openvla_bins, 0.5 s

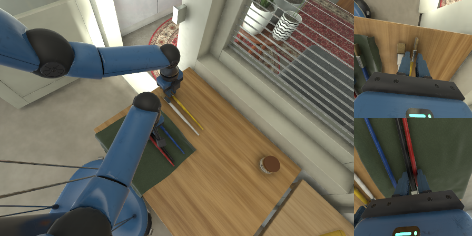R -105 61 694, -10 43 90, -76 55 -35, 25. L -28 -114 778, 0 37 93, 78 -59 24, 19. Base. Camera 679, 9 -43 -90

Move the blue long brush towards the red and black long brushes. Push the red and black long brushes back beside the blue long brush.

126 129 127 128 128 128 108 127 130 134 128 128 128 51 128 128 128
